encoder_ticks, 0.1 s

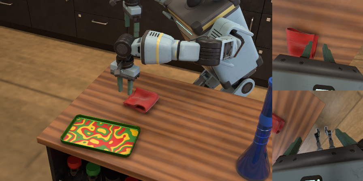R joints 151 7 -87 80 -62 101 -103, 459 20 205, 0 0 -100, 0 -100 0, 110. L joints -32 139 66 82 -70 87 75, 586 291 70, 0 0 -100, 62 -78 0, 34. Torso joints 343. Camera 965 1403 891, -29 -76 -57, -94 35 1
3769,2132,1056,2963,1348,3194,871,110,1681,3628,2802,2982,1249,3040,2900,34,343

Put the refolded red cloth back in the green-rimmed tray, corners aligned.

3769,2132,1056,2963,1348,3194,871,110,1687,3632,2788,2994,1249,3059,2913,55,343
